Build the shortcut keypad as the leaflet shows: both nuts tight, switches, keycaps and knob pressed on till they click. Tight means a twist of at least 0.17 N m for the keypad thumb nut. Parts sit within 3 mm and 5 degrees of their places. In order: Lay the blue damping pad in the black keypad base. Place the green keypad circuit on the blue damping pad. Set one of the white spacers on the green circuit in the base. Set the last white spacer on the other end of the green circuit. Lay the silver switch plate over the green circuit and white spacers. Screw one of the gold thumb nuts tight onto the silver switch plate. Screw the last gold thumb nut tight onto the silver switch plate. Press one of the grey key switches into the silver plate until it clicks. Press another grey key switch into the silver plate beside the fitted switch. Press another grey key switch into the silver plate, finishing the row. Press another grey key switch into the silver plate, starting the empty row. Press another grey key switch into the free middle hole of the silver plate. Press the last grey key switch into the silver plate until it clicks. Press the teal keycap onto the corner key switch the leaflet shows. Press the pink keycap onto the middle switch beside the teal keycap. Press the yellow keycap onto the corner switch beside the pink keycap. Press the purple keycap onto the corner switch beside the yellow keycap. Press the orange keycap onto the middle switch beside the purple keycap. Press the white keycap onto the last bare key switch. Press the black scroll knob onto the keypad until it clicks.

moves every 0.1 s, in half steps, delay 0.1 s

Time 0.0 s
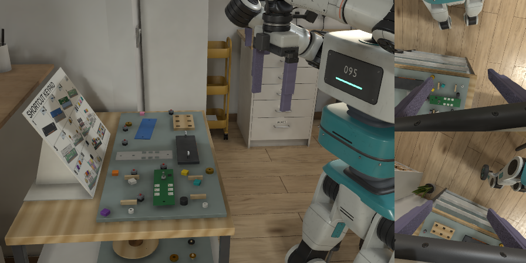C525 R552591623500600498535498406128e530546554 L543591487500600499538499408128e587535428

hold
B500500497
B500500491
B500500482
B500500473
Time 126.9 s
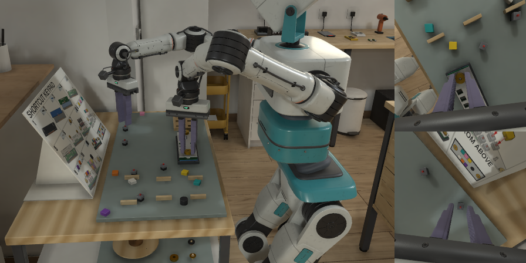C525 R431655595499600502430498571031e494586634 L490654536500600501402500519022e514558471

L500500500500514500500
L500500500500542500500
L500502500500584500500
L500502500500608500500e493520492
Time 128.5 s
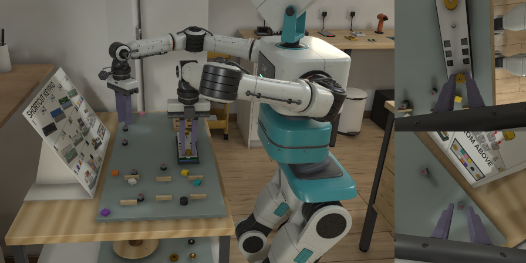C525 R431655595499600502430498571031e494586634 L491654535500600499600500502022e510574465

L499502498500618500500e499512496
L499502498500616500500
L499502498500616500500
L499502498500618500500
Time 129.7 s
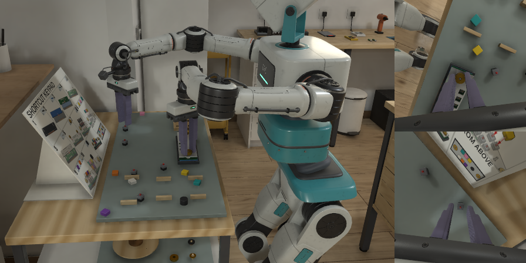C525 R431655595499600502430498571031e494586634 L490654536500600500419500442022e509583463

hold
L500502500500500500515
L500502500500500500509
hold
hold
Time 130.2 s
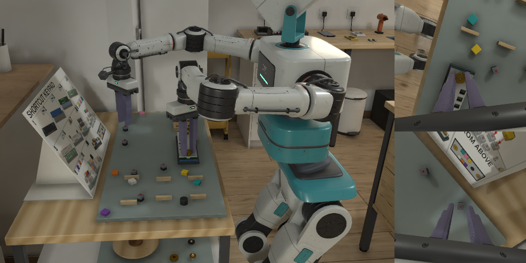C525 R431655595499600502430498571031e494586634 L490654536500600500417500444022e509583463

hold
hold
L500498500500498500500
L500498500500490500500
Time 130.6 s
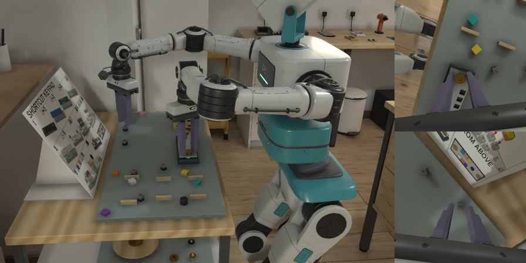C525 R431655595499600502430498571031e494586634 L490654536500600500418500443031e509583463

L500500500500474500500e501492502
L500500500500436500500
L498500501500402500500
L498500501500386500500e501486504
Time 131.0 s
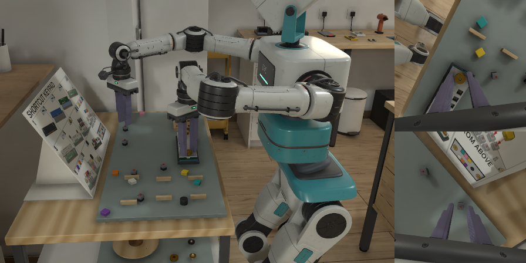C525 R431655595499600502430498571031e494586634 L490654536500600500435500424031e509582463

L500500500500384500500
L502498499500384500500
L500500500500382500500
L500500500500382500500e502482506
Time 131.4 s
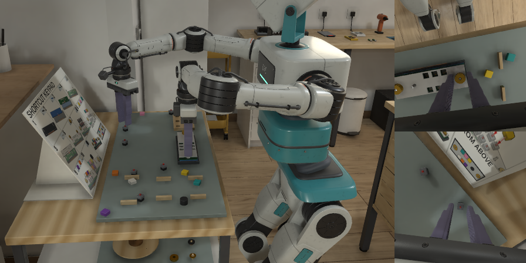C525 R431655595499600502430498571031e494586634 L490654535500600499505499400031e509580463

L500500500500382500500
L501500502500384500500
L500500500500384500500
L500500500500382500500e503482503
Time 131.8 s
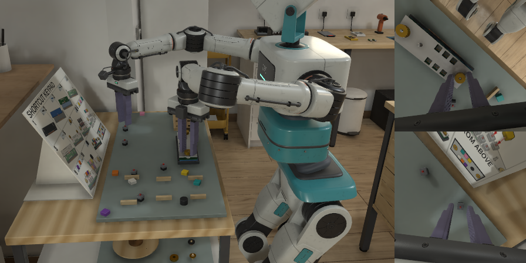C525 R431655595499600502430498571031e494586634 L491654535500600499588499452031e509576464

L500500500500382500500
L500500500500382500500
L500500500500384500500
L500500500501384502500e506478504
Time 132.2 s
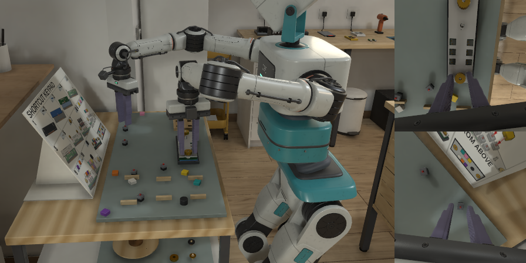C525 R431655595499600502430498571031e494586634 L491654536501600500592499539031e510573465

L500500500501382502500
L500500500500382500500
L500500500500384500500
L500500500500384500500e508472510
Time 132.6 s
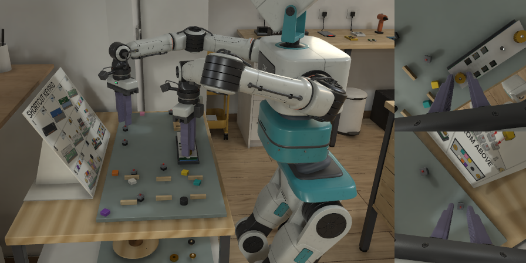C525 R431655595499600502430498571031e494586634 L491654536501600501526499596031e511569466

L500500500500382500500
L500498500500382500500
L500500500500384500500
L500500500500384500500
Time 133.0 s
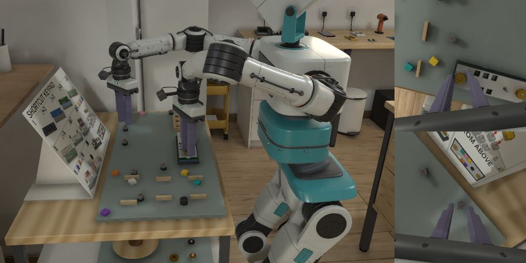C525 R431655595499600502430498571031e494586634 L491654536500600501441499581031e513563468

L500498500500390500500
L500500500500432500500
L500500500500478500500
L500500500
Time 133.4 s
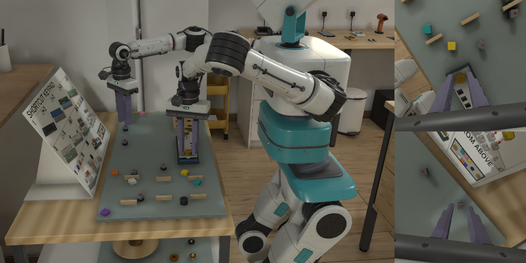C525 R431655595499600502430498571031e494586634 L490654536499600500402499520031e514559471

hold
L500500500500500500495
hold
hold
hold
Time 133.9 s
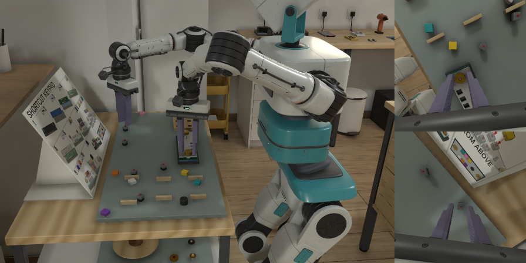C525 R431655595499600502430498571031e494586634 L490654536499600501402499518031e514559470

L500500500500502500495
hold
L500500500500500500495
hold
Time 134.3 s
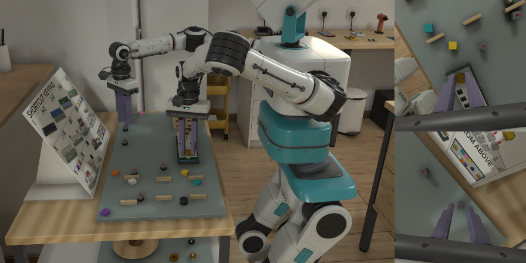C525 R431655595499600502430498571031e494586634 L490654536499600501402499519022e514559470

L500500500500500500495
L500500500500510500500
L500500500500526500500
L500500500500562500504
L500500500500598500500e493518492
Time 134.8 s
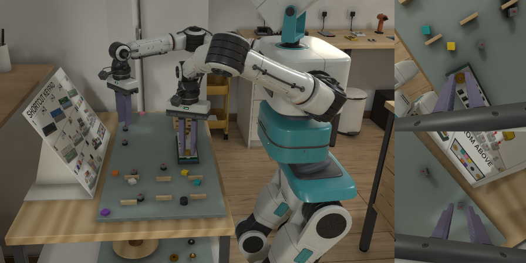C525 R431655595499600502430498571031e494586634 L490654536499600501404499528022e514560470

L500502500500614500500
L500502500500616500500
L500502500500618500500
L500500500500618500500
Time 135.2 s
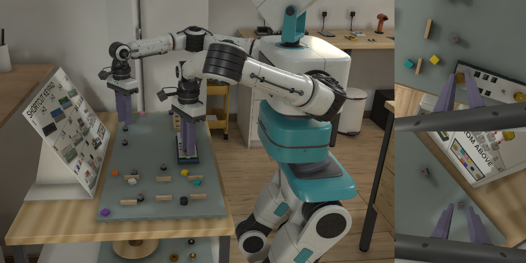C525 R431655595499600502430498571031e494586634 L491654536500600501454499589022e512565468

L500500500500616500500e495520493
L500500500500616500500
L500500500500618500500
L500500500500618500500e496516495
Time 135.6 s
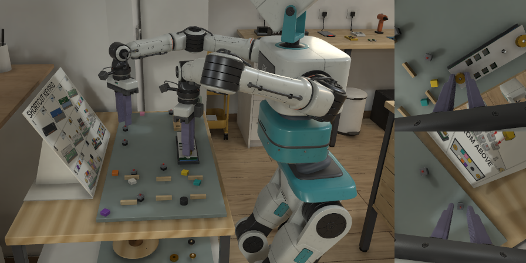C525 R431655595499600502430498571031e494586634 L491654536501600501531499595022e511570466

L500502500500618500500
L500502500500618500500
L500500500500616500500
L500500500500616500500e499512496
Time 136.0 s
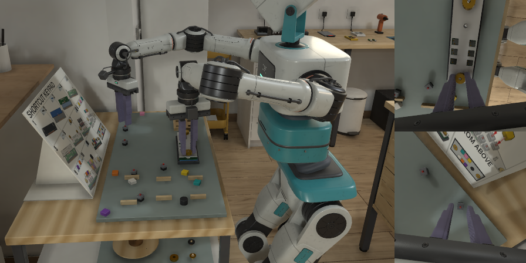C525 R431655595499600502430498571031e494586634 L491654536501600500597499523022e510574465

L500500500500618500500
L500502500500618500500
L500502500500618500500
L500502500500616500500e499510496
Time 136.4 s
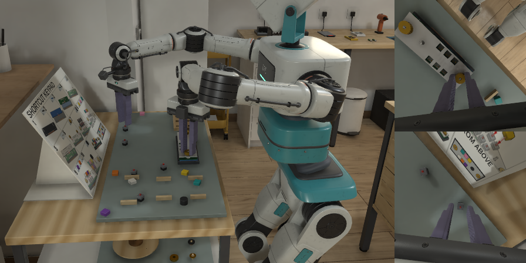C525 R431655595499600502430498571031e494586634 L491654535500600499579499439022e509577464

L500502500500616500500
L500502500500618500500
L500500500500618500500
L500500500500618500500e499508498
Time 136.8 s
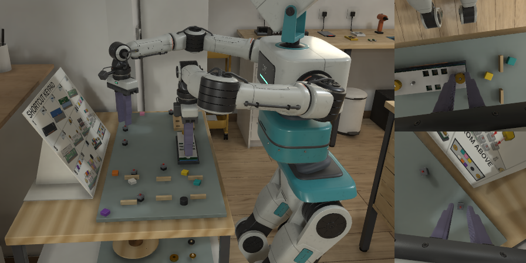C525 R431655595499600502430498571031e494586634 L490654535500600499501499400022e509580463

L500500500500618500500
L500502500500608500500
L500500500500566500500
L500500500500524500500
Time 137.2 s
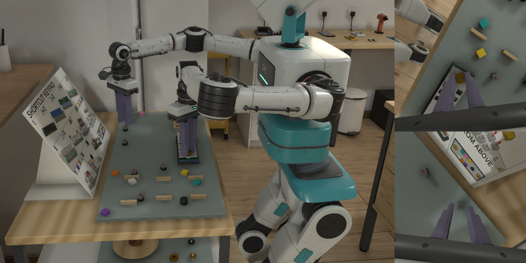C525 R431655595499600502430498571031e494586634 L490654536499600500424499435022e509583463

hold
hold
L500500500500498500514
L500500500500498500509
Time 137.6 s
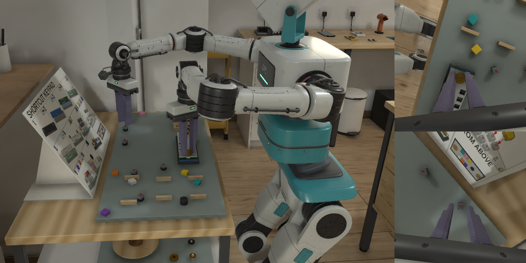C525 R431655595499600502430498571031e494586634 L490654536499600500418499443022e509583463

L500500500500500500500
hold
L500500500500498500500
L500500500500490500500
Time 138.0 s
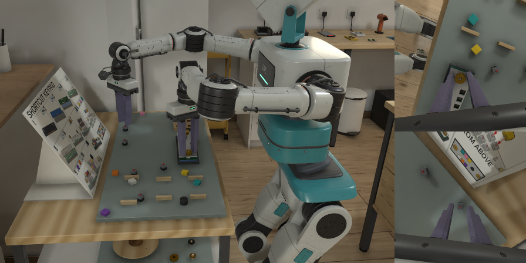C525 R431655595499600502430498571031e494586634 L490654536499600500418499443031e509583463

L500500500500476500500
L500500500500438500500e502488499
L500500500500402500500
L500500500500386500500
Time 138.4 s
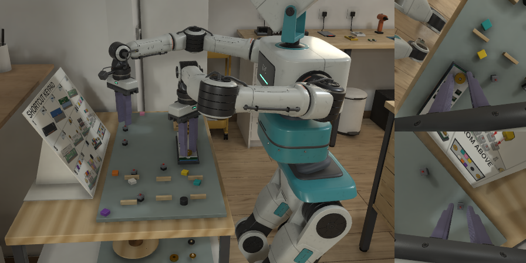C525 R431655595499600502430498571031e494586634 L490654536499600500434499424031e509582463

L500500500500382500500
L500500500500382500500e501486504
L500500500500384500500
L500500500500384500500
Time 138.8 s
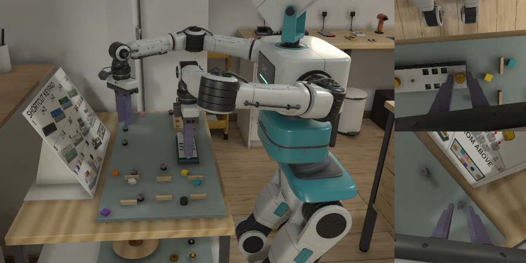C525 R431655595499600502430498571031e494586634 L490654535500600499528499404031e509580463

L500500500500382500500e503486501
L500500500500382500500
L500500500500382500500
L500500500500382500500e503482503
